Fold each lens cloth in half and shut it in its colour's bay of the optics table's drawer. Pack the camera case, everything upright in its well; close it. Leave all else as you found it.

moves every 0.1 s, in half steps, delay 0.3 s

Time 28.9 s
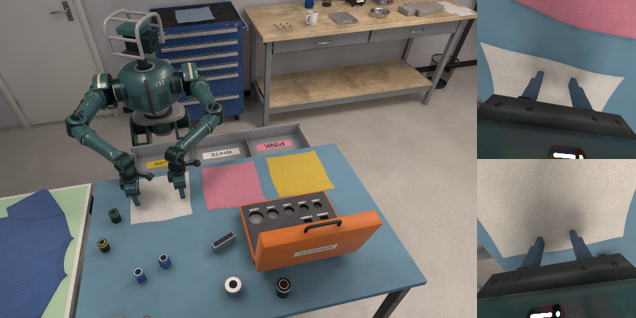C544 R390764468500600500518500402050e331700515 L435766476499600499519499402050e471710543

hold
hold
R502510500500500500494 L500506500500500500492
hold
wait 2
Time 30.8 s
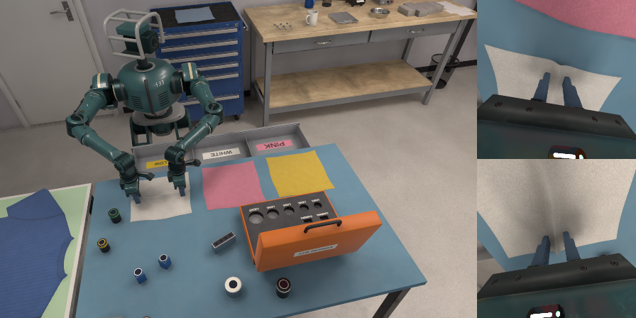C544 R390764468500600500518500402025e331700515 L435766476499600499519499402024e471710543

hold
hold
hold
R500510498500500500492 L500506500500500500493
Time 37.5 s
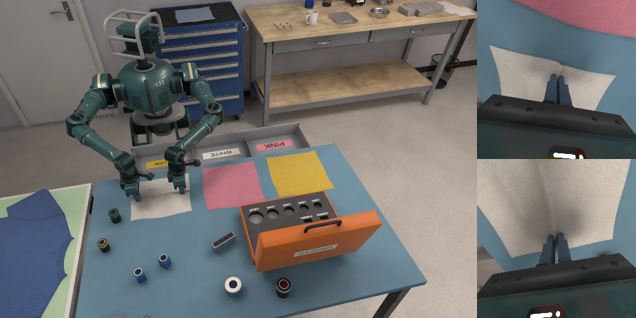C544 R390764468500600499518499402007e331700515 L435766476500600499518499402002e471710543

R500462500 L500464498
R500464498 L500464498
R502464498 L500466498
R502464500 L502466498
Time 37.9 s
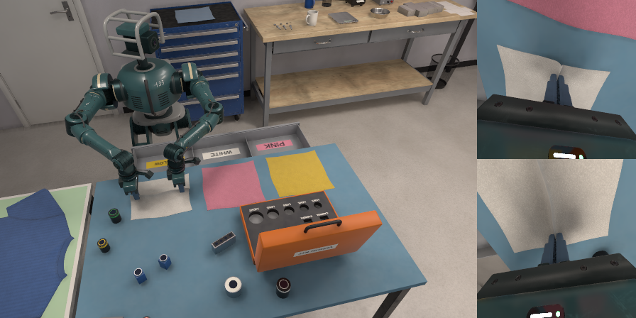C544 R389759468500600500518500402002e331697515 L435760476500600499518500402002e470707543

R502464500 L500466498
R502464500 L498464500
R500466500 L496464501
R500464500 L498464502
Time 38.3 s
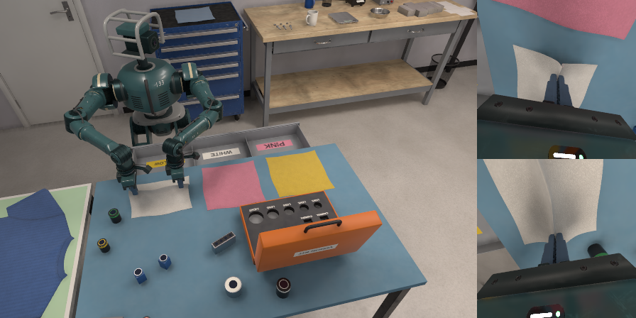C544 R390752468500600500518500402002e331694515 L436754475500600499518500402002e470704543

R500464502 L497466504
R499464506 L499466506
R497466508 L498464510500498500500
R497466508 L500466512
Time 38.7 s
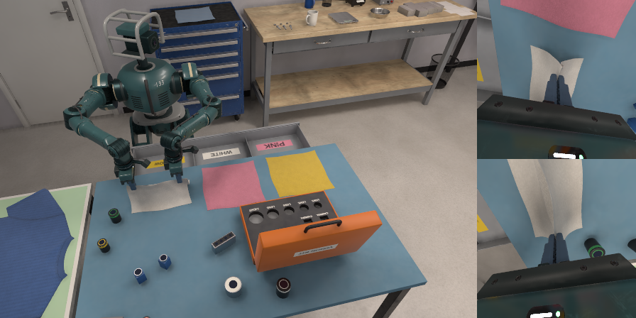C544 R390744468500600500518500402002e332690516 L435745476500600499518499402002e469700543

R498468510500498500500 L500468514e507478507
R500468512e493480507 L498468514
R498470512500498500500e493478507 L498468514502498500500
R498470510 L500468514
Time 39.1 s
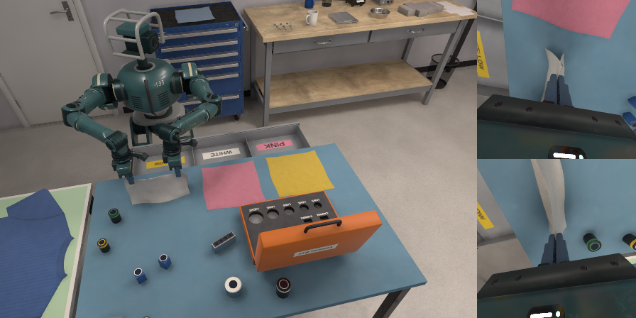C544 R389736470500600500518500402002e331687517 L435738478500600499519499402002e470696544

R499480508 L500478512
R501486506 L499484506
L500494502
hold
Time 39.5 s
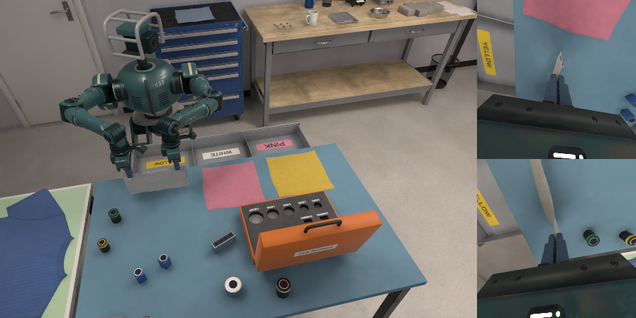C544 R389730472500600500519500402002e330683518 L435731481500600500520500402002e471692545

hold
hold
hold
hold
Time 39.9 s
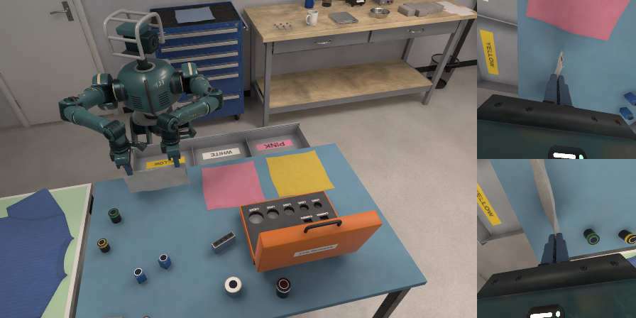C544 R389729473500600500519500402002e330682518 L434730481500600500520500402002e471692545

hold
hold
hold
hold
